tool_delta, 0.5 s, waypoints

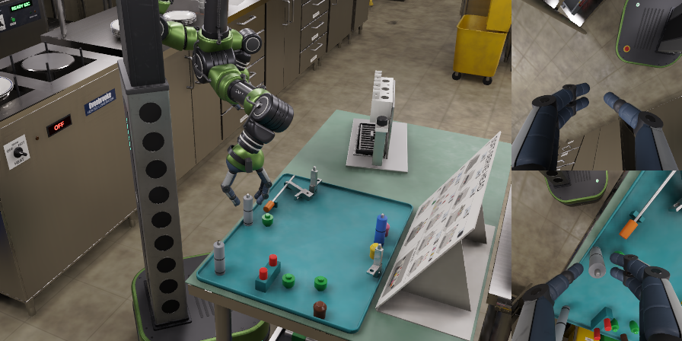R -21 789 1185, 4 100 1, 97 -4 23, 38, tips 0 -28 146, 12 27 147, -12 27 147. L -48 862 1907, 18 98 7, -93 19 -33, 20, tips 0 19 145, 12 -18 147, -12 -18 147. Base. Camera 1772, 0 51 86, 100 0 0

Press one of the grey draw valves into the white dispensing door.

R500500500500500500482t500509500i500489500m500491500 L500500500500500500501t500500500i500500500m500500500 B500500500
